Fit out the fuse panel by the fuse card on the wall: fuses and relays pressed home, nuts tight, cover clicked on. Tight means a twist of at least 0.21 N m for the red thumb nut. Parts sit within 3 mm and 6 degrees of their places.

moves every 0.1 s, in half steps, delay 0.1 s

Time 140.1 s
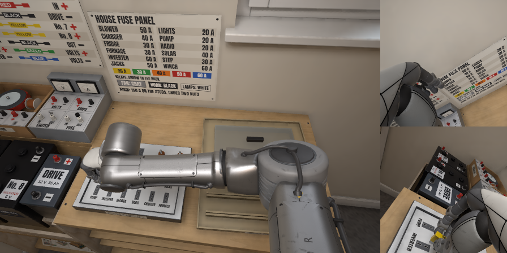C549 R431652328501600500404501529002t517542634i525561635m507560635r489546560e537585292 L439524359500600500497500400104t509510633i525388635m507387635r489387631e369520300

R453514502500482508500t500514495
R461526500501484510500t500514495
R477528498500490508500t500515495
R493524496t500514495
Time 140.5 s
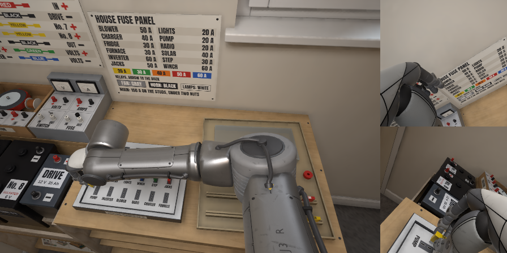C549 R420656328496600500401496515002t517542634i525561635m507560635r489546560e527585294 L439524359500600500497500400104t509510633i525388635m507387635r489387631e369520300

R499518496t500514495
R501514498t500514495
R501510498t500514495
R501506498t499514495
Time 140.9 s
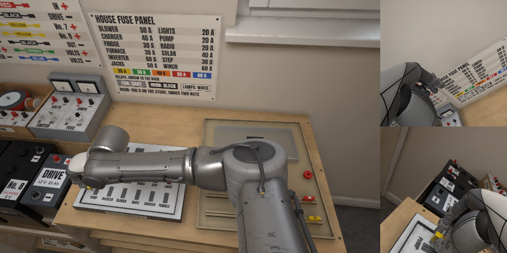C549 R419660328495600500401495514002t517542634i525561635m507560635r489546560e525588294 L439524359500600500497500400104t509510633i525388635m507387635r489387631e369520300

Rt499514495
Rt499514495
Rt499514495
Rt499514495
Rt499514495
Rt499514495
R501500496t499514495
R503500495t499514495
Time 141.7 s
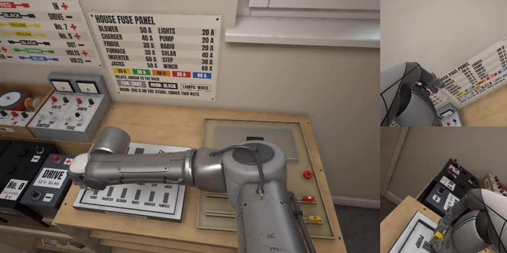C549 R419661328495600500401495514002t517542634i525561635m507560635r489546560e525588293 L439524359500600500497500400104t509510633i525388635m507387635r489387631e369520300

Rt499514495
Rt499514495
Rt499514495
Rt499514495
R501498498500498502500t499514495
R501500498500494502500t499514495
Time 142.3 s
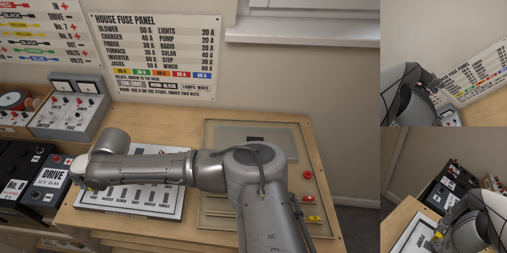C549 R419661328495600500401495514002t517542634i525561635m507560635r489546560e525588293 L439524359500600500497500400104t509510633i525388635m507387635r489387631e369520300

R503500497500492502500t499514495
R503500495502492501500t499514495
R503502495500494502500t499514495
R501502498t499514495
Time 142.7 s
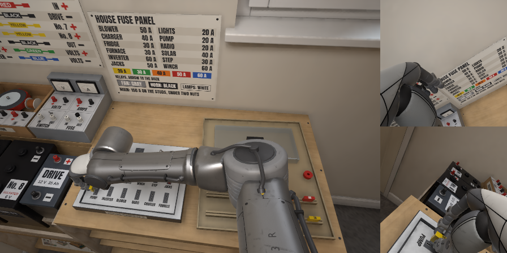C549 R419662328493600501401493509002t517542634i525561635m507560635r489546560e525588293 L439524359500600500497500400104t509510633i525388635m507387635r489387631e369520300

R501502498t499514495
R501502498t499514495
R501504498t499514495
R500504498t499514495
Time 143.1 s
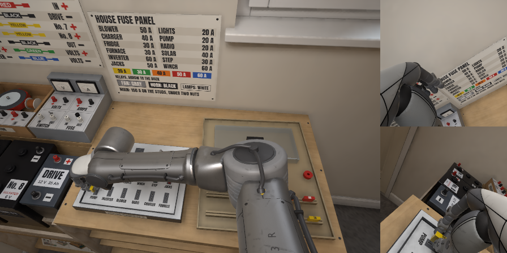C549 R419663328493600500401493507002t517542634i525561635m507560635r489546560e525588293 L439524359500600500497500400104t509510633i525388635m507387635r489387631e369520300

R499504496t499514495
R499502496t499514495
R501504496t499514495
R501506496t499514495
